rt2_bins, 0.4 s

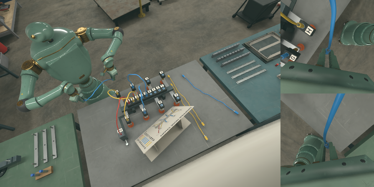R 419 -120 135, 8 6 -100, 59 -81 0, 13. L 474 180 185, 1 -13 -99, -100 -5 0, 13. Base. Camera 1198 -16 1087, -43 25 -87, 67 73 -13

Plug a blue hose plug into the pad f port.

0 128 129 128 129 126 125 255 128 128 129 128 128 128 255 128 128 128
